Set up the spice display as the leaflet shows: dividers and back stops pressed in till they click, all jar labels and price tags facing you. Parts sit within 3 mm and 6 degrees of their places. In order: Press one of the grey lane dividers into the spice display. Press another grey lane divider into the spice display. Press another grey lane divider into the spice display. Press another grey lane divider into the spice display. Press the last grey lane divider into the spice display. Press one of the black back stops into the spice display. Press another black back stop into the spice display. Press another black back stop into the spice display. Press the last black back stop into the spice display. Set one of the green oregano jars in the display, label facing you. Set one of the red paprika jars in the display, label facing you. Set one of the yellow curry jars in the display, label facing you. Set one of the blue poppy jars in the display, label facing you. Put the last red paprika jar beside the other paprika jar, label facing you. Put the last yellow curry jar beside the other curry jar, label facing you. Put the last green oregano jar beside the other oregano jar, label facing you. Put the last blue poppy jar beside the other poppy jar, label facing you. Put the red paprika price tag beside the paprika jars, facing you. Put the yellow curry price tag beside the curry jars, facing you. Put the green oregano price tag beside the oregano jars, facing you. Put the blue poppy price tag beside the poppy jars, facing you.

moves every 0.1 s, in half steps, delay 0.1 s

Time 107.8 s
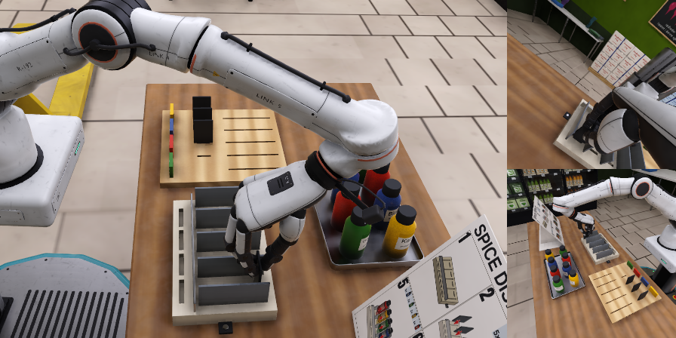C541 R514679393494600499401494485000t520556676i533577678m509576678r486561579l469560572e454595435

hold
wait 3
R496502501
R496504501
R497506500
R498506501
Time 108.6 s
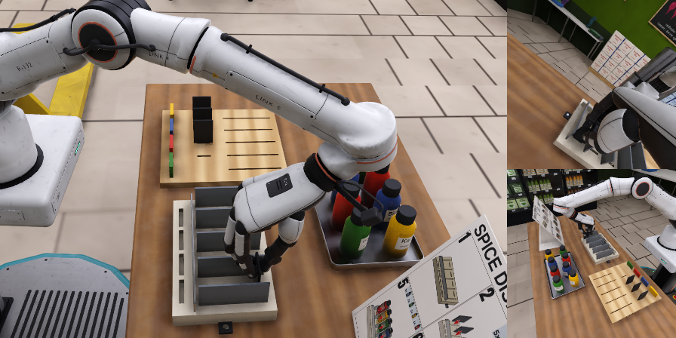C541 R514680393494600499401494485000t521556676i533577678m509576678r486561579l469560572e454595435

R498508501
R498510501
R497512502
R497516502
hold
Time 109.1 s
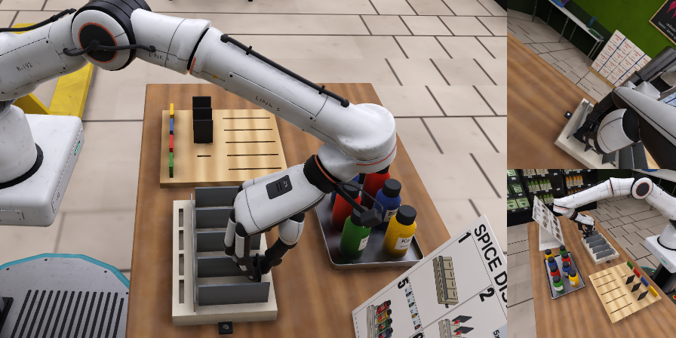C541 R514680393494600499401494485000t521557676i533577677m509576678r486561579l469560572e454595435

Rt504527489i498488495
hold
hold
R497510502
R496504501
R496502501
R497498502
R497496502
R496494501
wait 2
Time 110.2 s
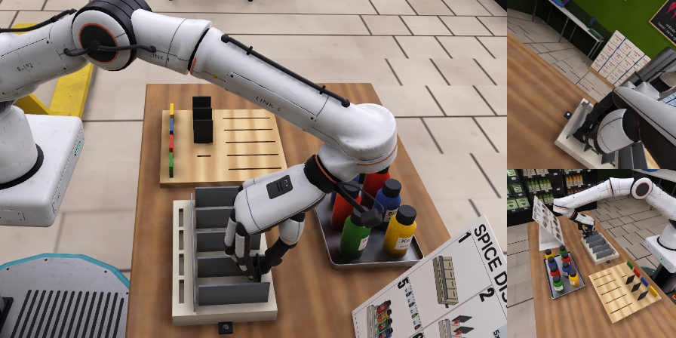C541 R514680393494600499401494484000t521556676i533577677m509576678r486561579l469560572e454595435

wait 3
Rt501514495i499494498m500493497
Rt500501500i500499500m500499500
Rt500499500i500501500m500501500
R498496501t500499500i500502500m499502500
Rt500499499i500503499m500502499
Rt500499500i500503500m500503500
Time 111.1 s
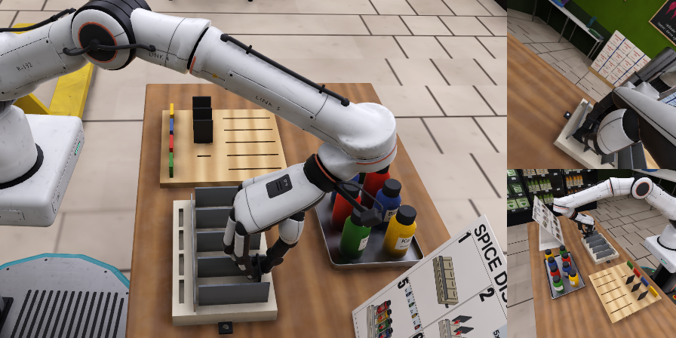C541 R514680393494600499401494485005t521553677i534579678m509578678r486561579l469560572e454595435

Rt500492500i500508501m500509500r500498505l501498505
Rt500493500i500506501l500498504
Ri500505500m500506500r500498510l501497508
Rr500498507l500499505
Rr500500505l500500505
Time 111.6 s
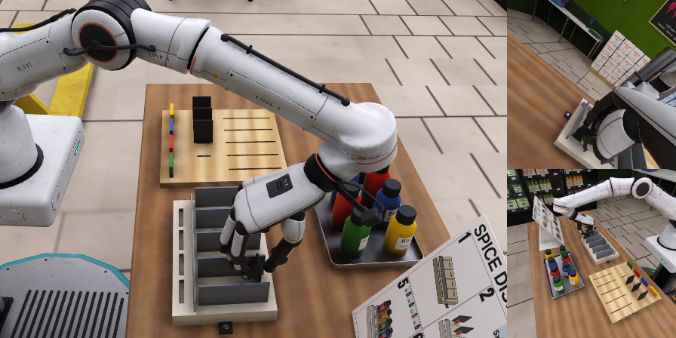C541 R514680393494600499401494485020t521546676i534587678m509587678r486558589l469556580e454595435

Rr500500503l500500502
Rr500500503l500500502
Rl501500502
Rr500499502l501500502
hold
Rl500499501
